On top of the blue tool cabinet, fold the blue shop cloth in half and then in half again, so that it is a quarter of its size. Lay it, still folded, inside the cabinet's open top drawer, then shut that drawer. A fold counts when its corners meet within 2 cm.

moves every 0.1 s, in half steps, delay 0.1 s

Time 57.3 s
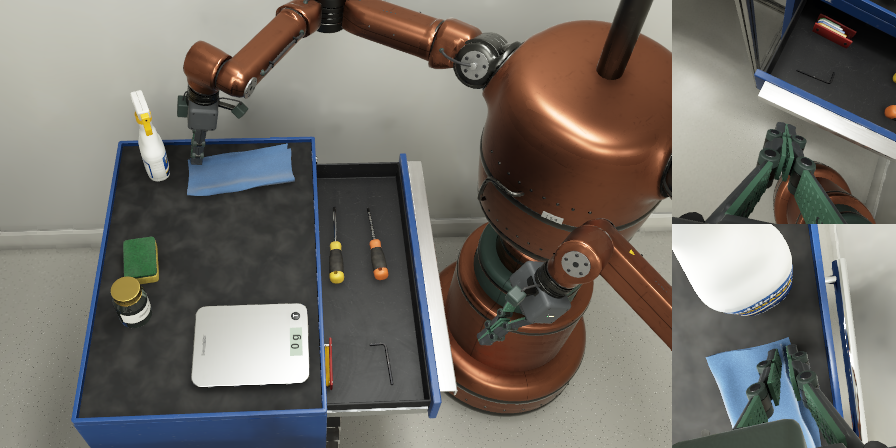C554 R428808524480598497485500599015e501755592 L578800407458590490477500597000e679773373

hold
R502496500
R502474500
R502452498500500500494
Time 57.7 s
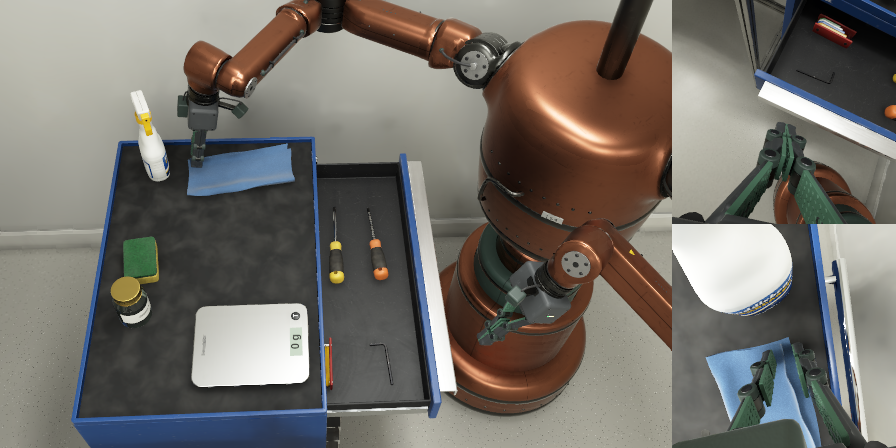C554 R428808524480598497485500599026e501755592 L578800407458590490477500597000e679773373

R502450488
R503468474500500500488
R507496458
R507512446502500500500
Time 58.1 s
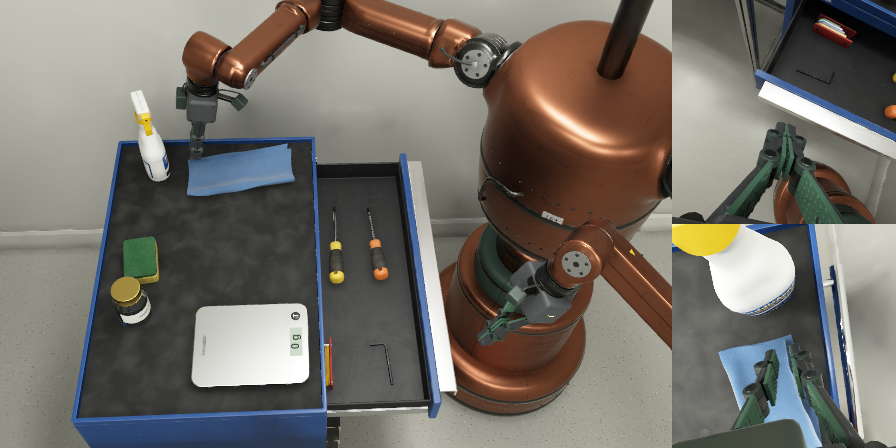C554 R428801523480598497485500599014e500754591 L579800407458590490477500597000e679773373

R508526453510500502500
R505534466518500504500
R503538484516500501500
R501536494
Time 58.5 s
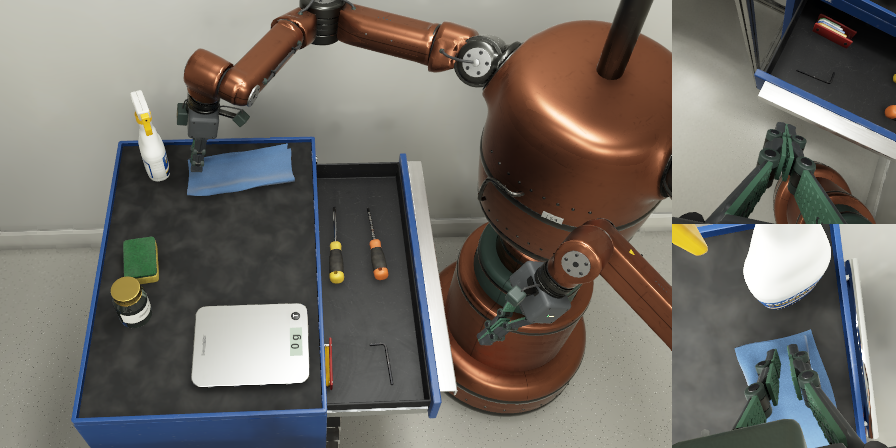C554 R429805515479598501485495599014e497759583 L579800407458590490477500597000e679773373

R500524500
R502514502500500502507
R499504504
R501500506500500500513
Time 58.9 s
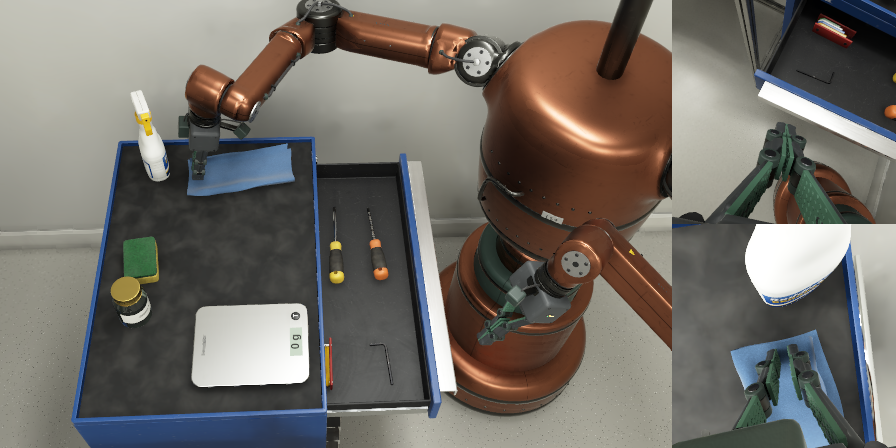C554 R429810514479598505485492599015e496761581 L578800407458590490477500597000e679773373

R500502508
R500502510500500500510
R500502510498500500500
R500502512496500499511
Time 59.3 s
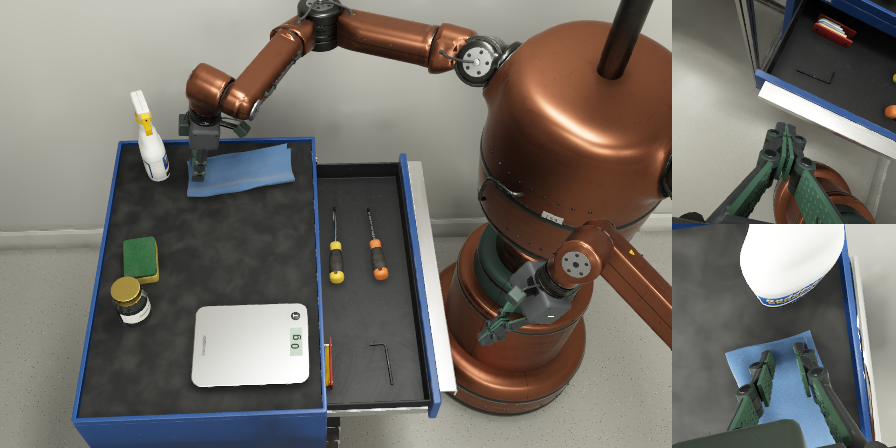C554 R429809515478598505485492599031e497761583 L579800407458590490477500597000e679773373

R500504512494500499500
R500506512492500498511
R500506512492500498500
R498506512
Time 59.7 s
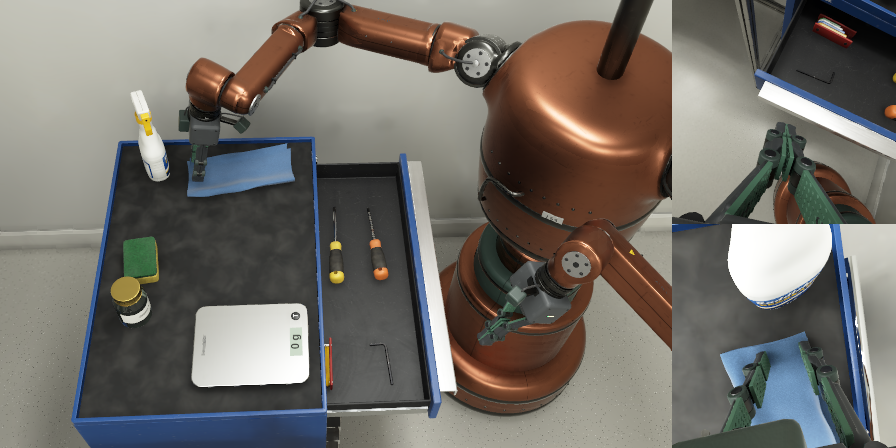C554 R429809517479598502485495599045e498760586 L579800407458590490477500597000e679773373

R500506508494500499500
R501504506492500498500
R501490504
R501472504498496500497
